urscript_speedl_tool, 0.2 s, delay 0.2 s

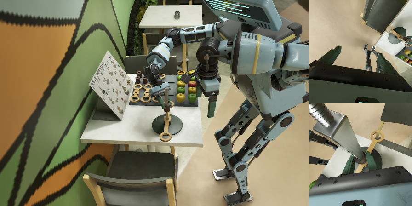R 21 871 1088, 37 74 -56, -84 0 -55, 33. L 150 572 717, 0 100 0, -20 0 98, 110. Base. Camera 1749, -3 61 79, 100 5 0

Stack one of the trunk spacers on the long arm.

speedl(in_tool([-0.058, 0.001, 0.065, 0.00, 0.00, 0.00]), a=5) # right
rq_move(203) # right
speedl(in_tool([0.000, 0.000, 0.000, 0.00, 0.00, 0.00]), a=5) # left
rq_move(0) # left
set_base([0.000, 0.000, 0.00])
